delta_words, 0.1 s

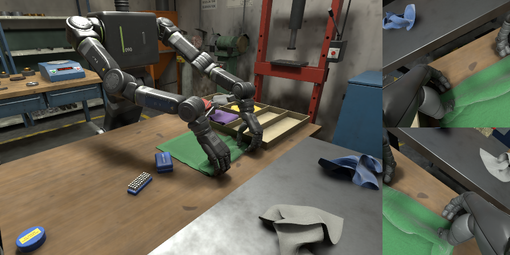R 84 447 657, -1 97 23, 74 16 -65, 26, tips 15 27 124, 21 67 125, 4 67 125, -13 69 121, -28 71 109. L 203 446 783, -32 95 -2, -66 -21 72, 26, tips 15 -28 123, 21 -68 125, 4 -69 126, -12 -68 121, -27 -70 109. Base. Camera 1272, -1 42 91, 100 2 0

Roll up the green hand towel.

R down 8 tipaway 0 open 1t500499500i500500500m500500500r500500500l500500500 L down 8 near 1 tipaway 0 open 4t500504501i499499501m500500500r500499501l499499500
